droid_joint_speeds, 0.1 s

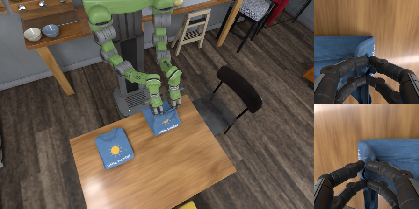R joints -18 2 71 51 45 -135 -114, 587 -55 175, 31 0 -95, -95 -1 -31, 0, tips 19 -9 145, 18 6 143, -18 8 144, -18 -7 144. L joints -16 0 73 52 45 -135 -115, 586 74 177, 32 0 -95, 95 1 32, 0, tips 19 10 145, 18 -6 143, -18 -6 144, -18 4 143. Torso joints 631. Base. Camera 1042 -340 1205, -43 26 -86, 43 90 6

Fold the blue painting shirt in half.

[0.00, -0.02, 0.02, 0.01, 0.00, -0.01, 0.01, 1.00, 0.000, 0.000, 0.000, 0.000, 0.000, 0.000, 0.000, 0.000, 0.000, 0.000, 0.000, 0.000, 0.00, -0.02, 0.02, 0.01, 0.00, -0.01, 0.01, 1.00, 0.000, 0.000, 0.000, 0.000, 0.000, 0.000, 0.000, 0.000, 0.000, 0.000, 0.000, 0.000, 0.000, 0.000, 0.000, 0.00]
